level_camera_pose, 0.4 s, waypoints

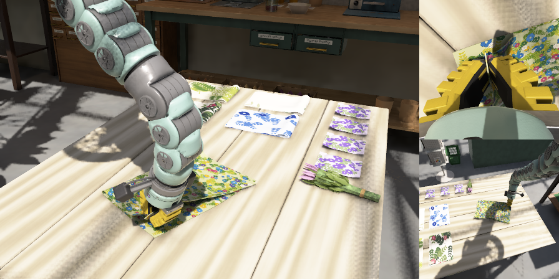R -96 479 658, -28 91 32, -62 -42 66, 0. Camera 513, 1 44 90, 100 -2 0
R476620414472591532438458566000

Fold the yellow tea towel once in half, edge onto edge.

R476619413472591532438458566040
